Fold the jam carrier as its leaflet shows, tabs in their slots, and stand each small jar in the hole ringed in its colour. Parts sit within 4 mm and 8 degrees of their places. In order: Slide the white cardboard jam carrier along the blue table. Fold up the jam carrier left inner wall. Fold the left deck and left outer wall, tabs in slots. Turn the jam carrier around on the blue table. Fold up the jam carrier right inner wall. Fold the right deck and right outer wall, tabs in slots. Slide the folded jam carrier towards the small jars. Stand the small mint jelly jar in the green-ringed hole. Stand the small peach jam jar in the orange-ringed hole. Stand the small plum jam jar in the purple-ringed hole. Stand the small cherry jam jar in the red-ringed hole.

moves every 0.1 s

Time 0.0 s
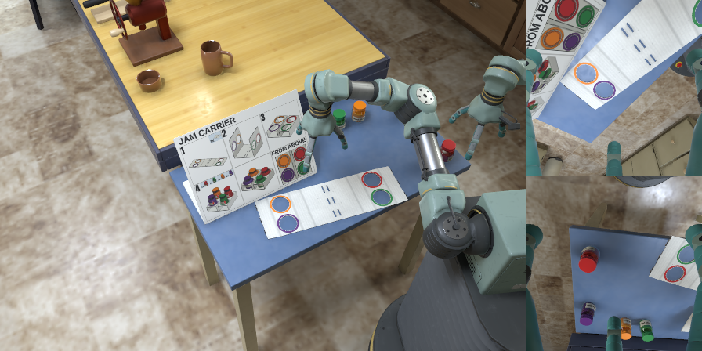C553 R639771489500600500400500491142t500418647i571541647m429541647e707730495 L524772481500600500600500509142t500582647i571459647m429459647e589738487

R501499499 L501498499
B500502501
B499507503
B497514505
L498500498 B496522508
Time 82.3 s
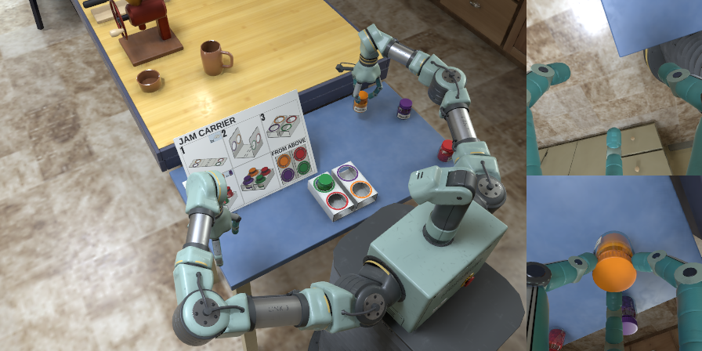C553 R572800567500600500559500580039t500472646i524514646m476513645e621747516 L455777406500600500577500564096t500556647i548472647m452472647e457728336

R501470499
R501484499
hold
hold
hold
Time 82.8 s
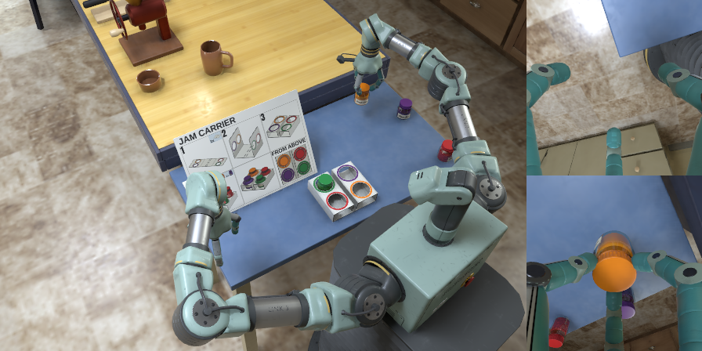C553 R572793567500600500560500580039t500473646i524514646m476513646e619743515 L455777406500600500577500564096t500556647i548472647m452472647e457728336

R499497486500497500500
R497497472500493500500
R495496452500487500500i489492495m511495496
R494496437500484500500
R492496426500481501500
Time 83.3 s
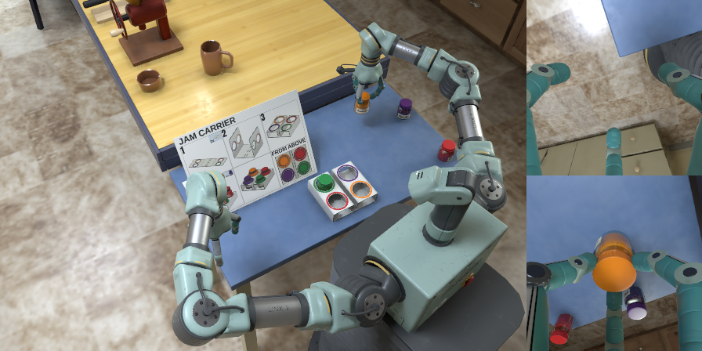C553 R570793553501600500548499588039t500472646i524514646m477514645e628743515 L455777406500600500577500564096t500556647i548472647m452472647e457728336

R491496421500480501500
R491495421500479500500
R491494421499479500500
R491494422499479500500
R491495422499479500500
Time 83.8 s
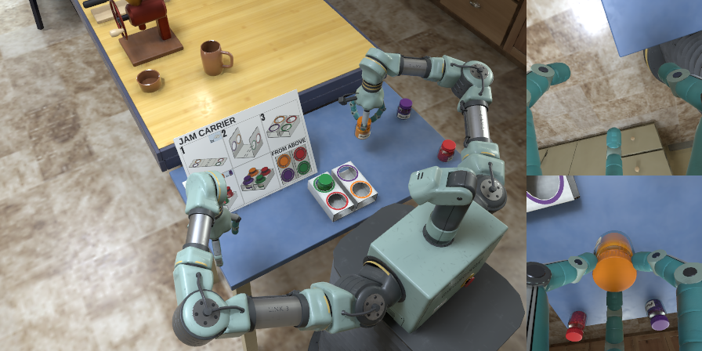C553 R567791522500600501522499598039t500472646i524514646m477514645e636742514 L455777406500600500577500564096t500556647i548472647m452472647e457728336

R490496421499479500500e489503502
R489497420499479500500
R490496419499479500500
R491496420499479500500
R492500426499480500500
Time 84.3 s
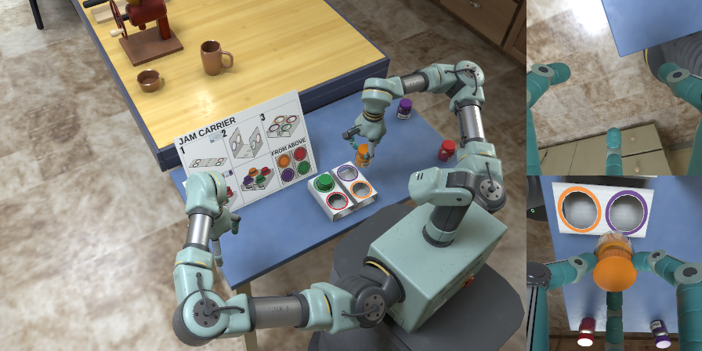C553 R563790491500600501494499600039t500472646i524514646m477514645e630742515 L455777406500600500577500564096t500556647i548472647m452472647e457728336

R493509435499483500500
R496520456499488500500i488492495m509494497
R498527475
R500522491
R501513497
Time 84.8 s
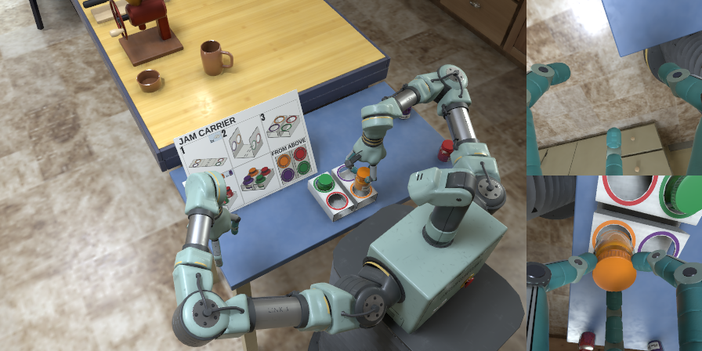C553 R562798477500600501480499598039t500472646i524514646m477513646e620746516 L455777406500600500577500564096t500556647i548472647m452472647e457728336

hold
hold
hold
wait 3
R502498501
hold
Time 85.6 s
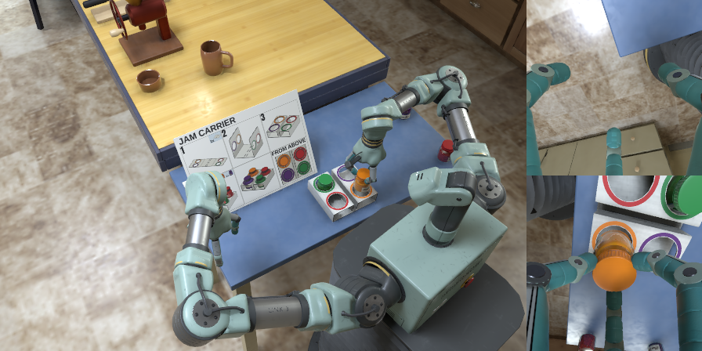C553 R562799477500600500480500598039t500472646i524514646m477513646e620747516 L455777406500600500577500564096t500556647i548472647m452472647e457728336

hold
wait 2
R501504500
R502510501
R502516501
R502519501i489491495m510495496
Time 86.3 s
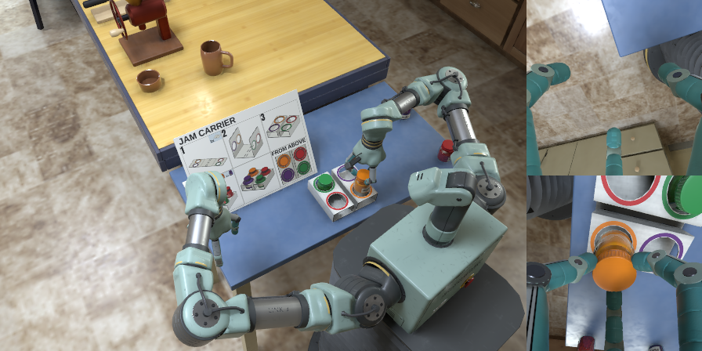C553 R562802478500600500481500598039t500472646i524514646m477513646e621749516 L455777406500600500577500564096t500556647i548472647m452472647e457728336

R502523500
R502527499
R501526499
R501522499t500506498i491493496m507496497
R501514499t500502499i497498499m502499499
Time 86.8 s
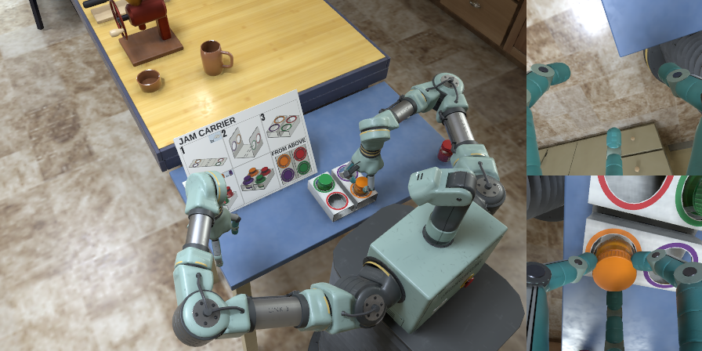C553 R562812478500600500481500598039t500472646i525513646m477514646e621755517 L455777406500600500577500564096t500556647i548472647m452472647e457728336

Rt500499500i501500500m499500500
R502500499t500498500i502501500m498501500
R502496500t500499500i500501500m499500500
R502485500t500499500i501501500m499501500
R503471500t500494500i505503500m494504500
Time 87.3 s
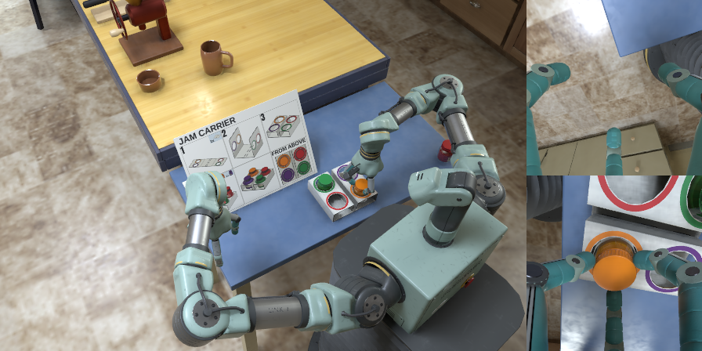C553 R563812478500600500480500598043t500470646i527515646m475514646e621756517 L455777406500600500577500564096t500556647i548472647m452472647e457728336

R504454504500501500500t500486500i514509500m487508500
R508444511500503500500t500496500i504503500m495503500
R518452528500509500500t500492500i507505500m492505500
R528467545500514500500t500487500i510506500m488507500
R536483558500517500500t500483500i514508500m485509500
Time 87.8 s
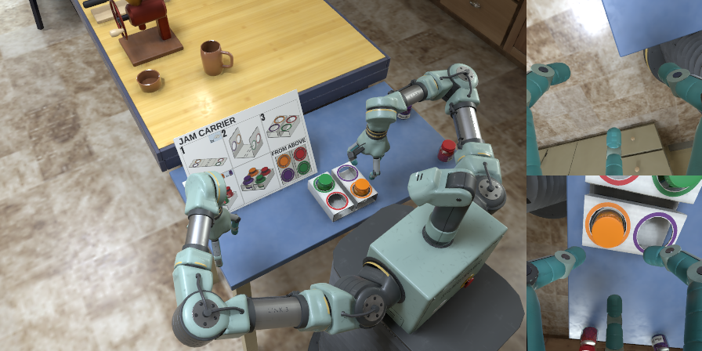C553 R566795485500600501488499599070t500457646i537521646m464522646e629745516 L455777406500600500577500564096t500556647i548472647m452472647e457728336

R539492565500519500500
R540496567500519500500t500494500
R541499566500520500500m497501500
R542499566500520500500
R542499566501520500500
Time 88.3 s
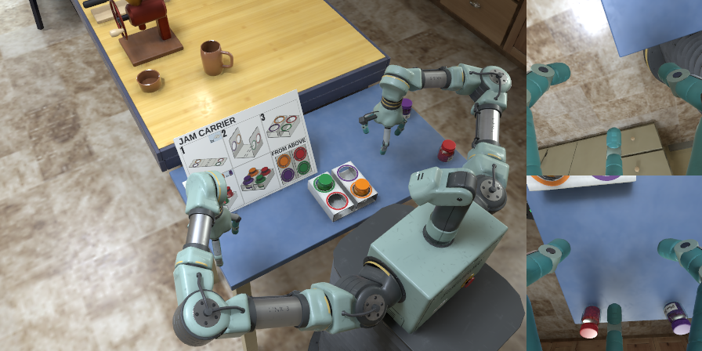C553 R581794511500600500514501599095t500444646i548528646m452528646e651746512 L455777406500600500577500564096t500556647i548472647m452472647e457728336

R541498565501520499500
R541498565501520499500
R540499564501520499500
R540499564501520500500
R539498564501520500500
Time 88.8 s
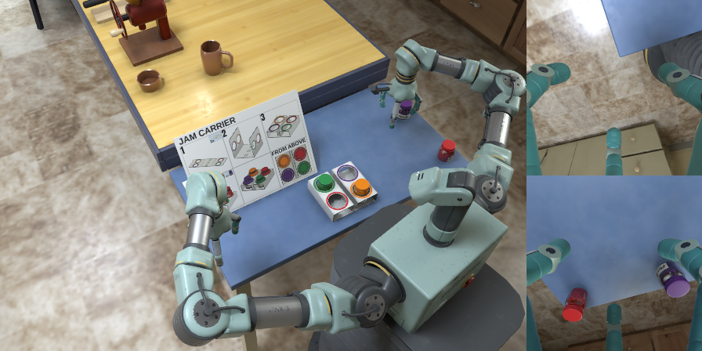C553 R596794538500600500540500592095t500444646i548528646m452528646e659746509 L455777406500600500577500564096t500556647i548472647m452472647e457728336

R539498564501519500500
R539498565501519500500
R538500563501519499500
R530508551501515499500
R521516535501511499500
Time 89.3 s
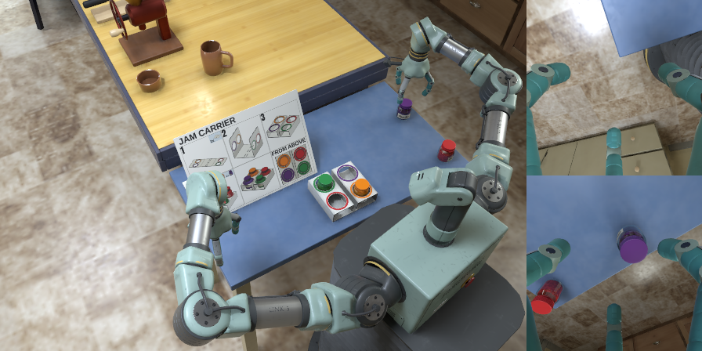C553 R610794563500600499562501578095t500444646i548528646m452528646e656746510 L455777406500600500577500564096t500556647i548472647m452472647e457728336

R511516518
hold
hold
hold
hold
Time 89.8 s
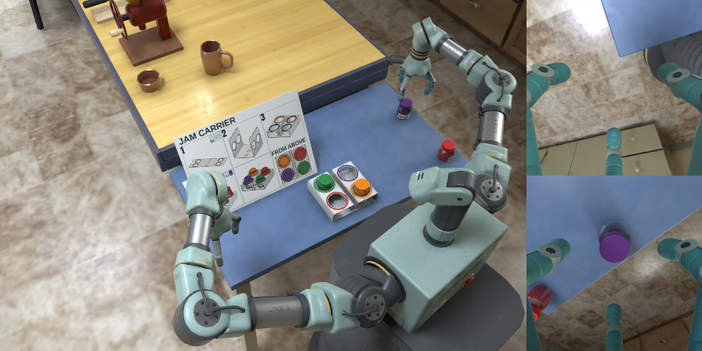C553 R613798568500600500566500575095t500444646i548528646m452528646e654748511 L456777406500600500577500564096t500556647i548472647m452472647e457728336

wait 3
R500498498
R499498498
hold
R500498498
hold
hold
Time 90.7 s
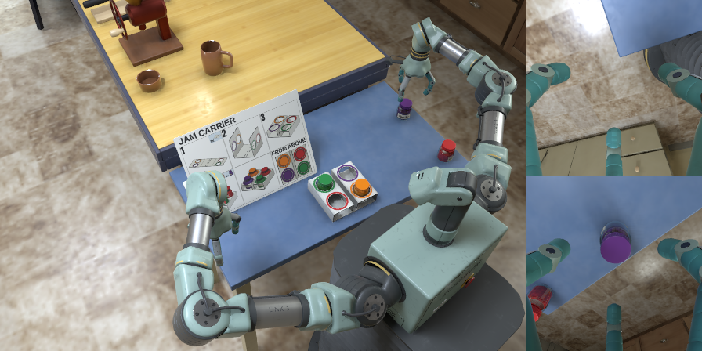C553 R612798568500600500566500575095t500444646i548528646m452528646e654748511 L455777406500600500577500564096t500556647i548472647m452472647e457728336

R502507500t500505500i496498500m504498500
R502515501i495497500m505497500
R503525502t500504500i497498500m503498500
R503530502t500503500i495498500m505497500
R503529501t500507500i491495500m509495500
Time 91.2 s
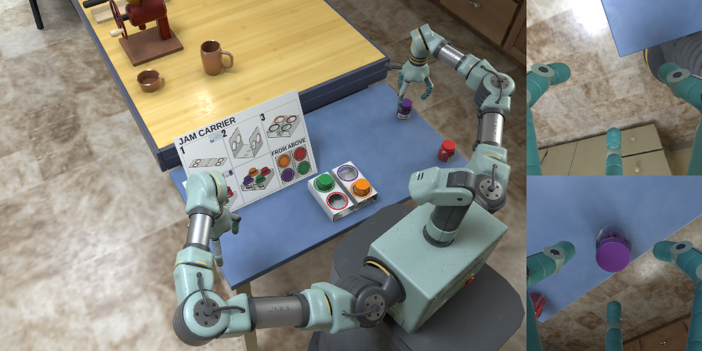C553 R613806569501600500566500575084t500450646i543525646m457525646e654751511 L455777406500600500577500564096t500556647i548472647m452472647e457728336

R502526500i494496500m506496500
R501520499t500503500i499499500m501499500
R500514498t500505499i494497499m506497499
R500508498t500503500i497499500m503499500
R500504499t500511500i490494500m510494500
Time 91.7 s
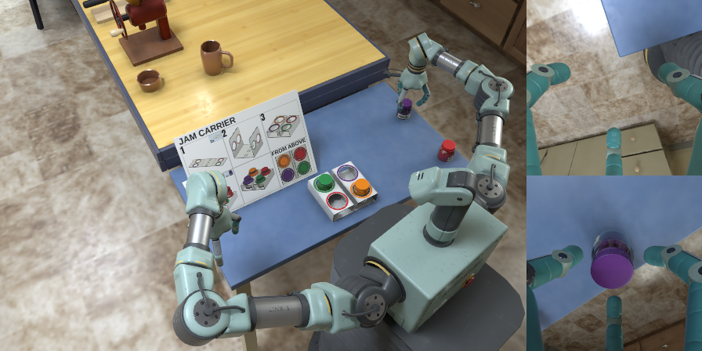C553 R613813569500600500566500575067t500458646i535521646m464521646e655755512 L456777406500600500577500564096t500556647i548472647m452472647e457728336

R500502499t500511501i490494501m510494501
Rt500511500i490494500m510494500
Rt500512500i490494500m510494500
R500498498t500502499i497498499m503499499
R500489498t500504499i494497498m506497498
